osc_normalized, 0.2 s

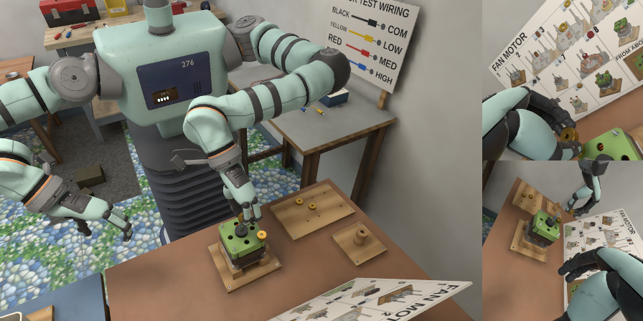R 423 -253 212, 0 0 -100, 51 86 0, 65, tips 12 1 104, 20 78 105, 5 79 105. L 495 -6 194, 0 1 -100, -96 -28 0, 13, tips 13 -26 104, 21 -51 105, 5 -53 105. Base. Camera 833 -146 664, -69 30 -66, 43 90 -5

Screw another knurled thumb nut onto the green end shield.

[0.001, -0.002, -0.001, 0.000, 0.000, 0.000, -0.61, 0.000, 0.000, 0.000, 0.000, 0.000, 0.000, 0.000, 0.000, 0.000, 0.050, -0.149, -0.103, 0.003, 0.003, 0.014, 1.00, 0.000, 0.000, 0.000, 0.000, 0.000, 0.000, 0.000, 0.000, 0.000, 0.000, 0.000, 0.000]
